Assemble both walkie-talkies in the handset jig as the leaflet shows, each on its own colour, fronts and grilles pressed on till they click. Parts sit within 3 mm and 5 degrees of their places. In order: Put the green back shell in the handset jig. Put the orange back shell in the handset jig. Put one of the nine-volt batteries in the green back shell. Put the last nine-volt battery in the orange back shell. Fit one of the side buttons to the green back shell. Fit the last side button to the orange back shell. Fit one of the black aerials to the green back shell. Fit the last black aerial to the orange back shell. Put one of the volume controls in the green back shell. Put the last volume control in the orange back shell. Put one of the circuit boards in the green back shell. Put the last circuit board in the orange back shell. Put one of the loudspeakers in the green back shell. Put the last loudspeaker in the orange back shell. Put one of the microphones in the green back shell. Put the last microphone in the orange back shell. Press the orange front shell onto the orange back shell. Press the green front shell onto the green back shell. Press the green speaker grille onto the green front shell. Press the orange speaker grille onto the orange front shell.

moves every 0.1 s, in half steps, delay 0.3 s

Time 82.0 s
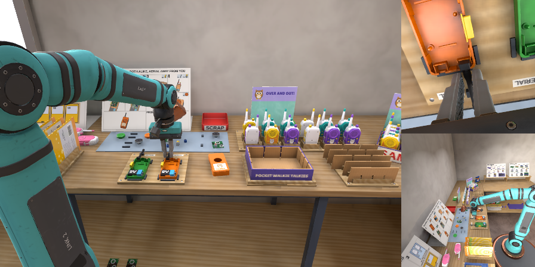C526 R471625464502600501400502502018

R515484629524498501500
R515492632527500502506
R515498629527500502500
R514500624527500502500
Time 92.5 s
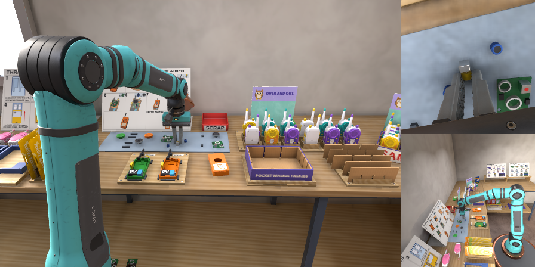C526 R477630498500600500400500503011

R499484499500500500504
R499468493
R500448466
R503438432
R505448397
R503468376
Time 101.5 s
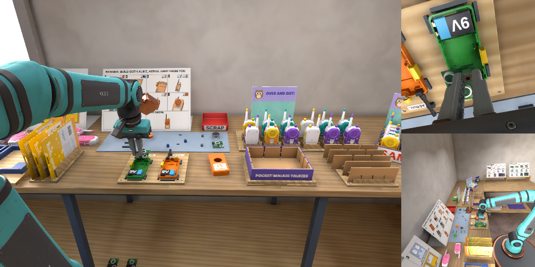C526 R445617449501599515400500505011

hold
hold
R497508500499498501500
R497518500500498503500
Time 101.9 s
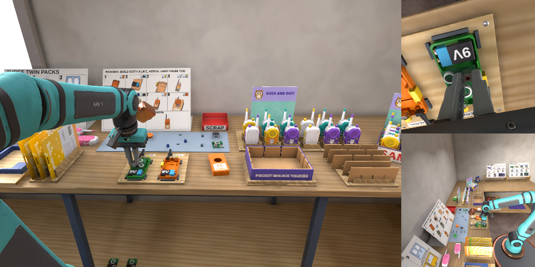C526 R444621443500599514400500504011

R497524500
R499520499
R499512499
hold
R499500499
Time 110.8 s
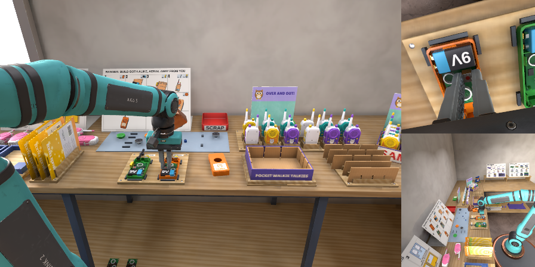C526 R471626442498600500400498503011

hold
hold
R499484499
R497468503500502500504
R483452525500512500500
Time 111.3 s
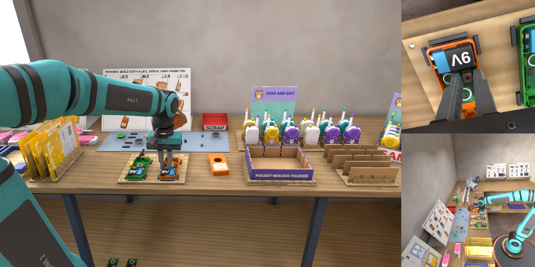C526 R471626442498600500400498503015

R467448552500524500503
R449458576500536500500
R442472589500544500505
R437484593499546499500
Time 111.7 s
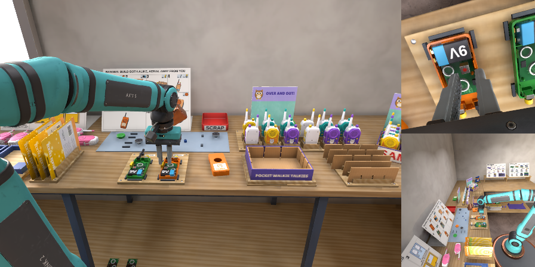C526 R470621444498600500400498507023

R437492593499546499504
R439494592500546500500
R439496592501546499504
R439498592501546499500
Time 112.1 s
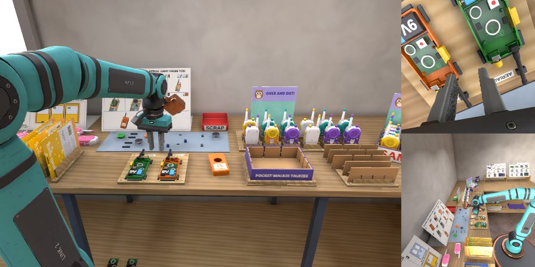C526 R460616460499600500405499532032

R440500590500544500503
R442502589500544500500
R443504585500542500504
R445510580500540500500
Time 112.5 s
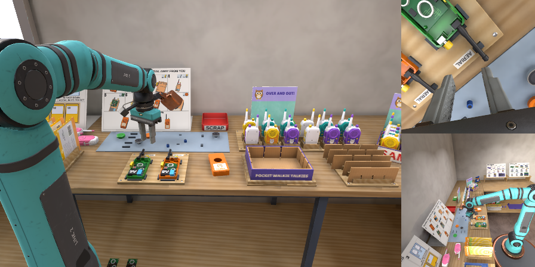C526 R450616476500600500417500556039

R449514576500538500500
R456522566500532500500
R466528551500526500500
R480524528
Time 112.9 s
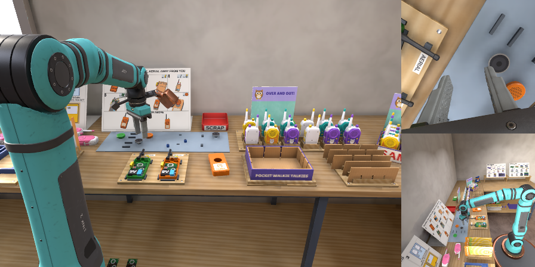C526 R440617490500600500434500575042

R490512510501508501505
R497500500
hold
R500496497500500500497
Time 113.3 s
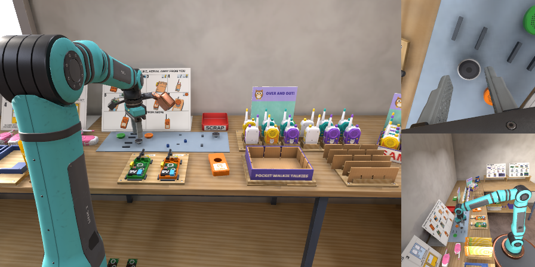C526 R435622499500600499445501584042

hold
hold
R499498499
hold
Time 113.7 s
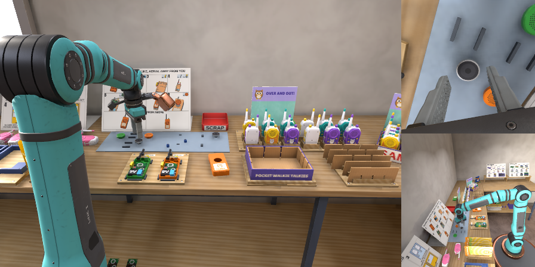C526 R435622499500600500446500584044

hold
R500516497
R501534499
R501542499
R501536499
R500518497
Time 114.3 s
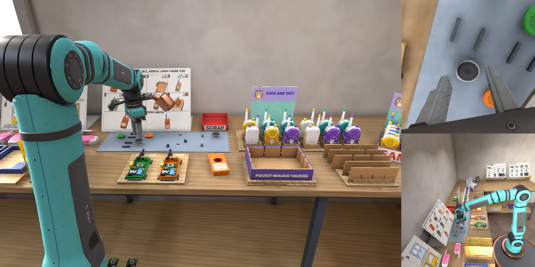C526 R435623499500600499446500584044

hold
hold
R500498497501498499480
hold
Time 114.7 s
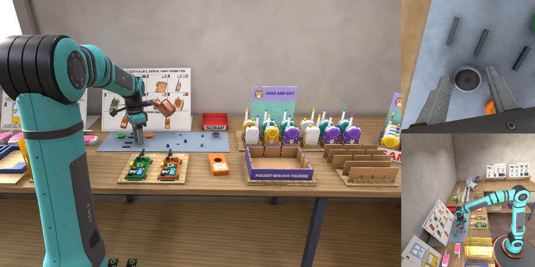C526 R435629499500600499446500584044

hold
hold
hold
hold
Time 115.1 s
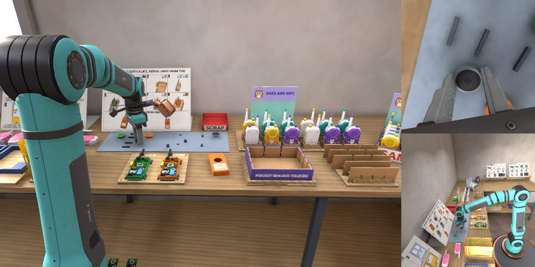C526 R435629499500600500445500584033

R500484497
R500466494
R504440473500504500500
R510424445500506500500
R520430410500510500500
R527448386500510500500
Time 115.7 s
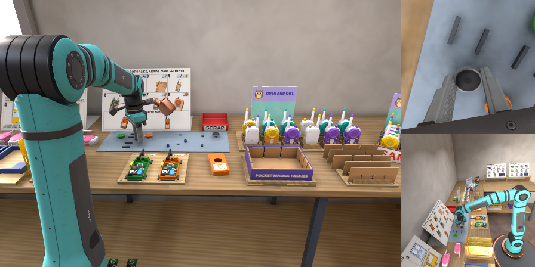C526 R435627499500600500445500584033

R530472371500512500500
R530486369500512500500
R529496370499514499500
R529504376499512499500
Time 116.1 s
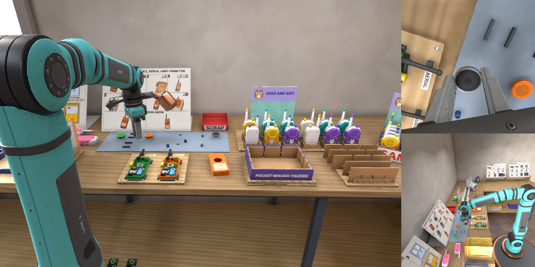C526 R439616484500600500450500587033

R526512384499512499500
R523520398499510499500
R516530425
R511538452500504500500
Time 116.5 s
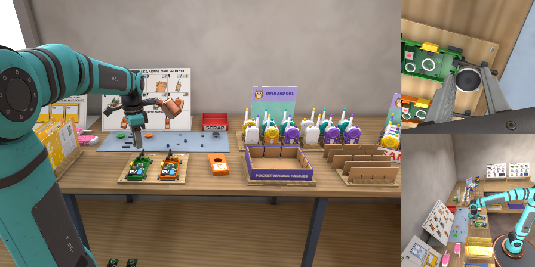C526 R444616463500600500457500590033

R506530477
R501516490
hold
hold
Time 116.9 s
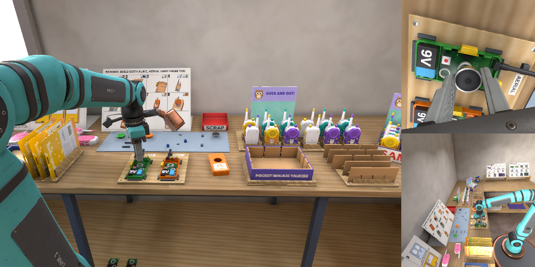C526 R447621450500600500460500592033

hold
R499506499497500500500
R499514499
R499520499
R499518499499500499500
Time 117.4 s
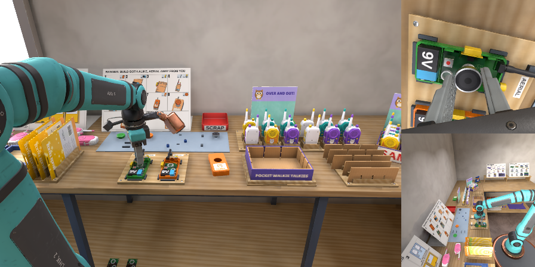C526 R447623450500600500461500592033

hold
hold
R500500500
hold
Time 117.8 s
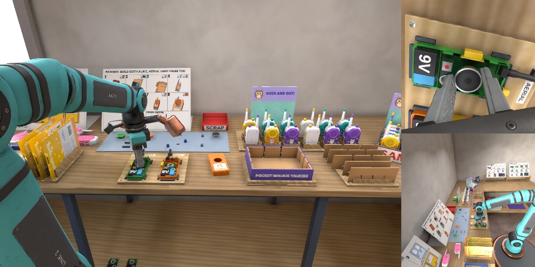C526 R447626450500600498461502592033

hold
R499500499500500500514
R499500499500500500505
hold
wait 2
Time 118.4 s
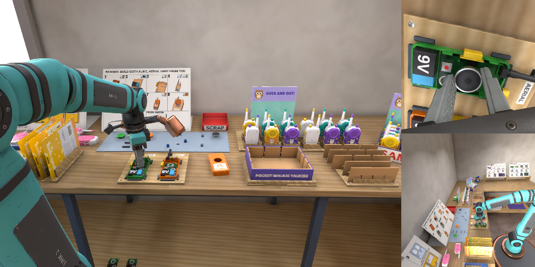C526 R447626450501600498461502592040

hold
R500478497
R504458501
R528444523501496499500
R554446548500492500504
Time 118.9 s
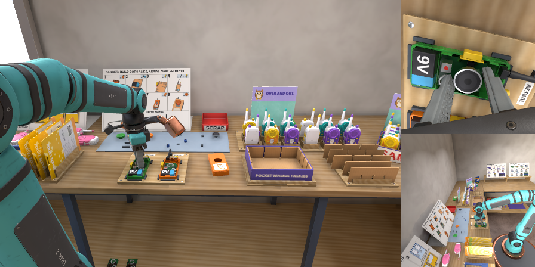C526 R447626450501600498461502592038

R582460574500488500500
R596474585500486500500
R602488588500486500500
R603494589503486500500
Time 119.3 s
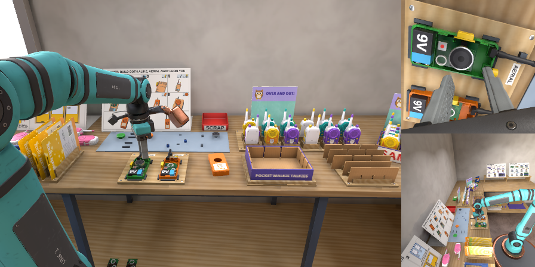C526 R452618455501600499458502591042

R603496589503486500500
R604498591501486499500
R603498592501486499500
R603500592501486499500
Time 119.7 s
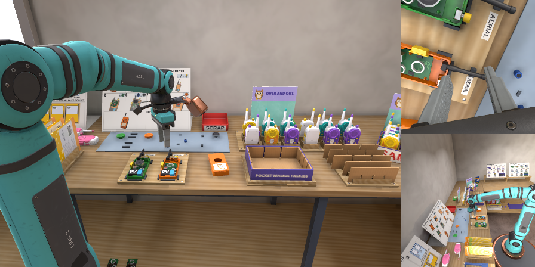C526 R470616470500600499451501587042

R603498589501486499500
R602498588501486499504
R600500587501486499500
R597504587503486500500
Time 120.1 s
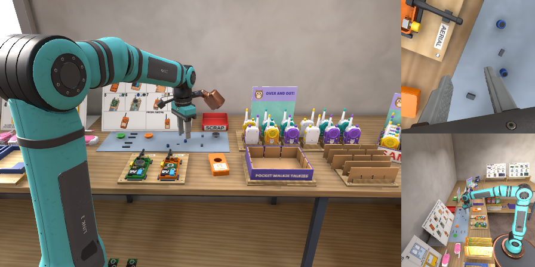C526 R487616486500600499443501582042

R593508582503488500500
R587514577501488499500
R572524561501490499500
R554530545
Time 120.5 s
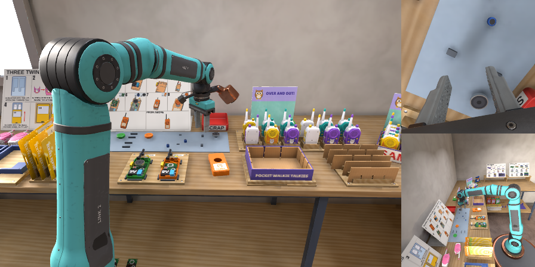C526 R504616501500600499436500577046

R530524524500496500503
hold
R503502500500500500495
hold
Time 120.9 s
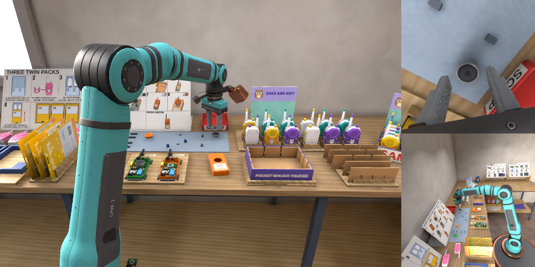C526 R516621512500600500432500574046

hold
hold
hold
R500516497
R501534496
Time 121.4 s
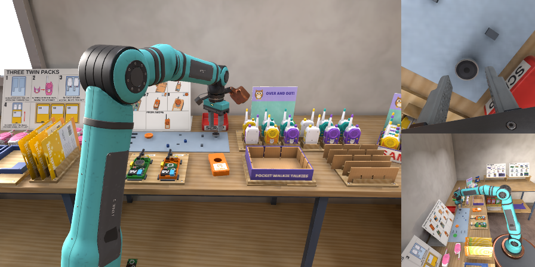C526 R517622513500600499432500574044

R501542496
R500534494
R499516496
hold
hold
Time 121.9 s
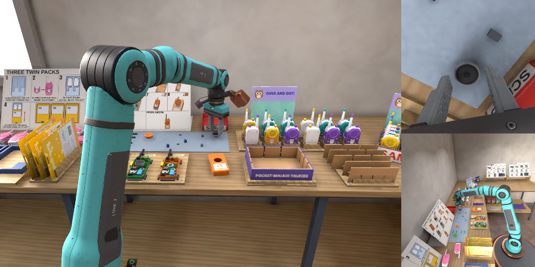C526 R518627513500600499432501574044

R499498499501500499480
hold
hold
hold
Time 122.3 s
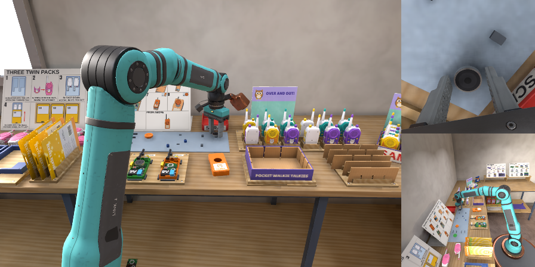C526 R517629512500600499432500574044

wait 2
R500484497
R499466496
R489440480
R475422460
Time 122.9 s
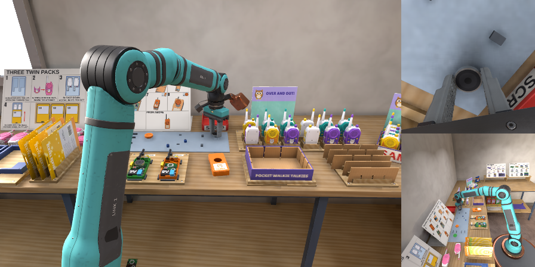C526 R517629513501600500432501574033

R455428435
R441446412
R431474399
R428486394
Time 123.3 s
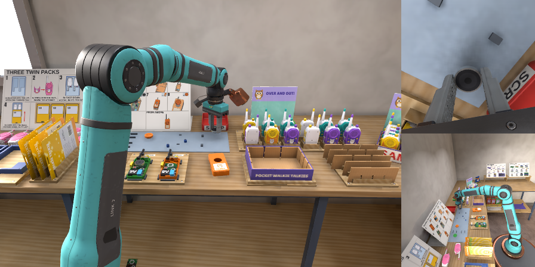C526 R516622510501600500432500574033

R427494392
R427496392499502501500
R427498392499504501500
R427498392499508501500
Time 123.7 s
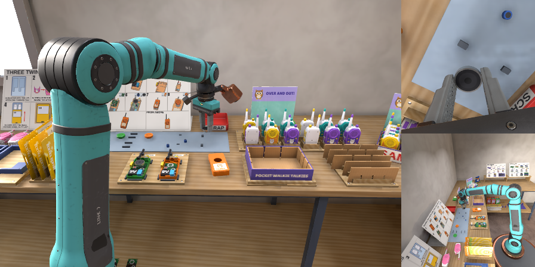C526 R505615495501600500432500574033

R427496392500514500500
R427496392500520500500
R430496395500528500500
R434500402499534501500
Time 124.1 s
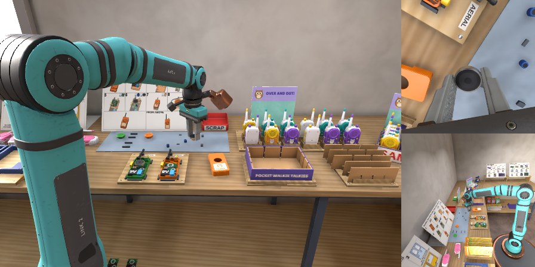C526 R493615477500600500434500575033

R442510414499538501500
R452520426499536501500
R468534450500526500500
R480540472500514500500
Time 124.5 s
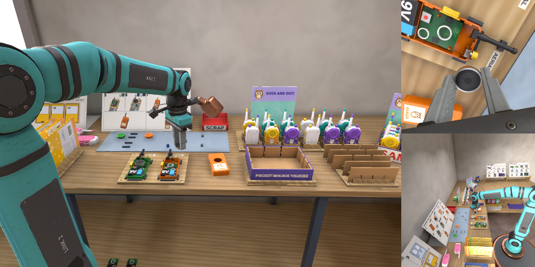C526 R481615459501600500446500584033

R492532489
hold
hold
hold
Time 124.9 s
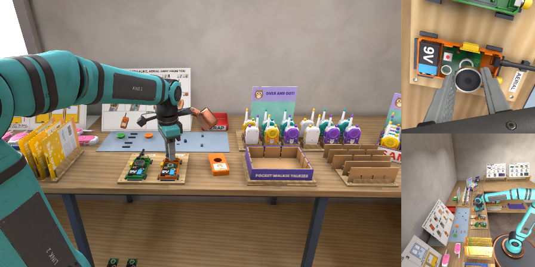C526 R474620449500600500461500592033

R499506499497500500500
R499514499496500499500
R499520499
R499516499
R499510499
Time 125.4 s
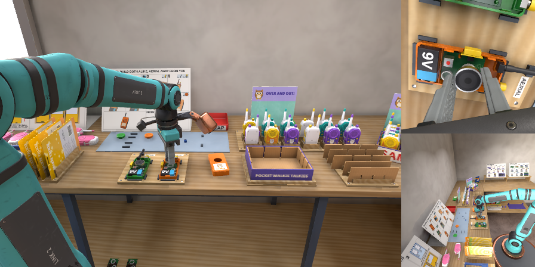C526 R474623449500600500462501592033

hold
hold
R499498499500500500515
R499498499500500500505
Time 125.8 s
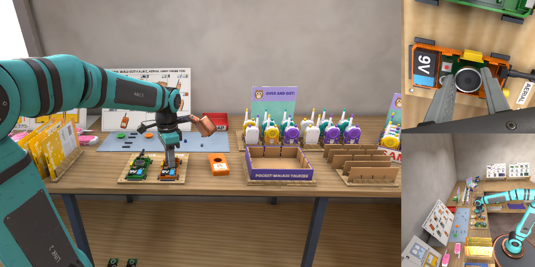C526 R474626449501600498462502592033

hold
hold
hold
hold
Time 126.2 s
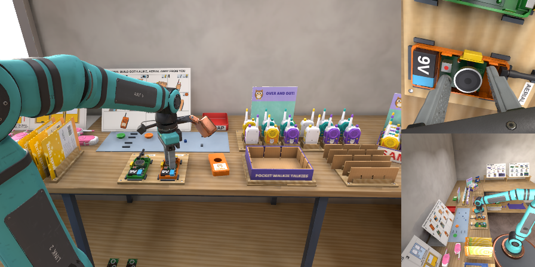C526 R474626449501600498462502592038

hold
R501480499
R499460504500500500497
R494446531500498500507
R487448564500496500505
R483464596501494501500
R478478612501492501496
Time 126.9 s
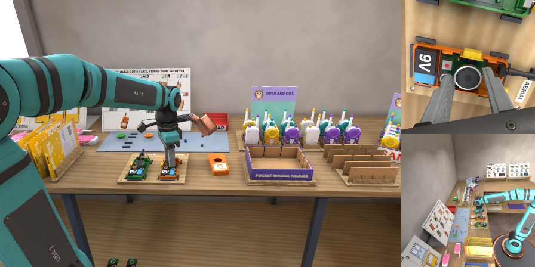C526 R474624449501600498462502592035

R477492619501492501500
R476498617503492500497
R477508613504492501500
R478514606504492501500
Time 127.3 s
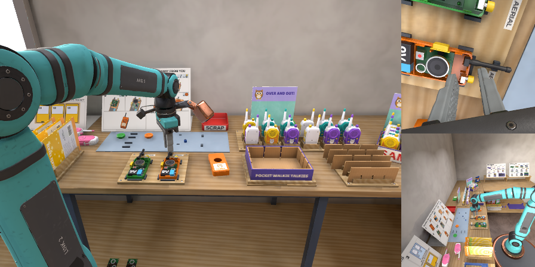C526 R472617463501600498459502591026

R483526582
R488532557
R494524528
R499512510501498501503
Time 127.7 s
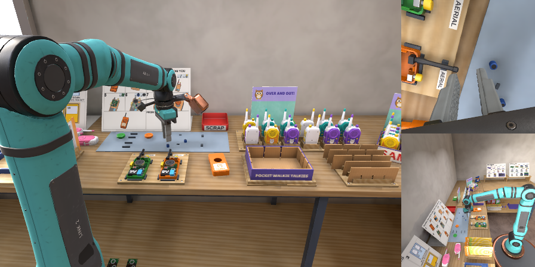C526 R468618482501600499454501589023

R499502501
R499498499500500500496
hold
hold
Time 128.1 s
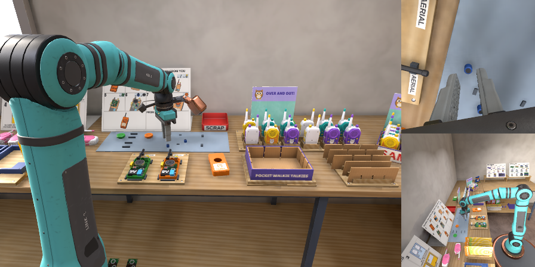C526 R466622490500600499453501588026

R500498497
hold
hold
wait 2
R499496496
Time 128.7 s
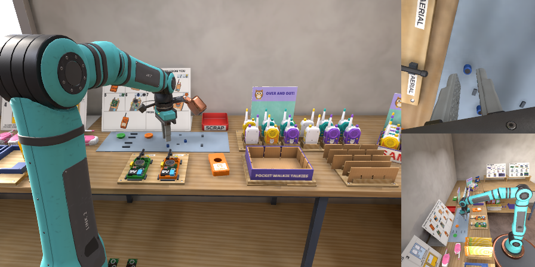C526 R466623490500600499453501588022

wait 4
R500516497
R501532496
R501538496
R500530497
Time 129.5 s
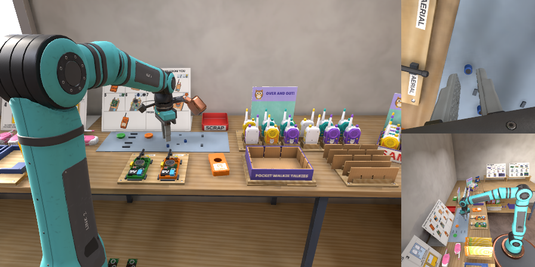C526 R466622490500600499453501588022

R499514499503500500500
R499506499
hold
R500498497500500500485
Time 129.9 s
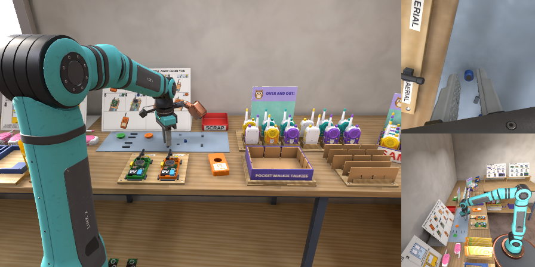C526 R467628490500600499453501588022

hold
hold
hold
hold
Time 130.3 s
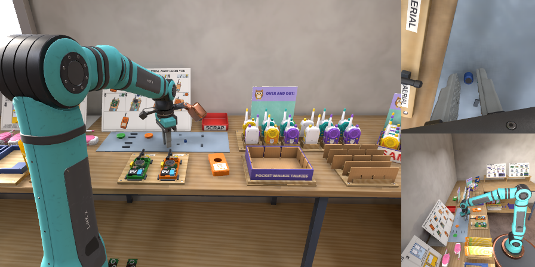C526 R466629490500600500453500588019

R500496497500500500496
R500496497500500500504
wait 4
R499484499
R497468494500496500500
R492440475500484500500
R482422448500468500500
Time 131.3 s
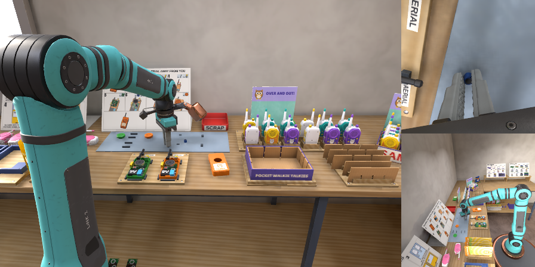C526 R467629490500600500453500588011

R471426414500448500500
R461446390500434500500
R457472374500424500500
R455486370500420500500
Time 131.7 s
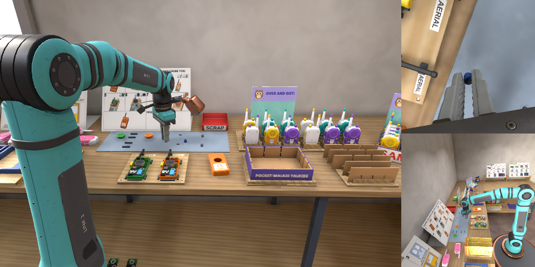C526 R465620485500600500443500582011

R455496373500420500500
R458502378499424501500
R461512390499432501500
R465522402499440501500
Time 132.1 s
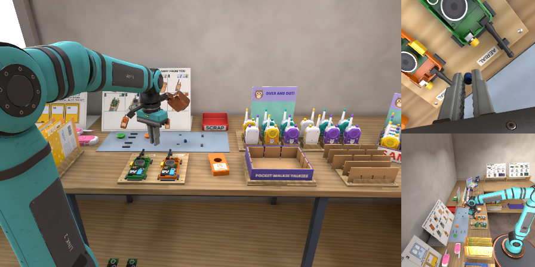C526 R458615464501600500413501550011

R475534429499458501500
R485540456500474500500
R494532480
hold
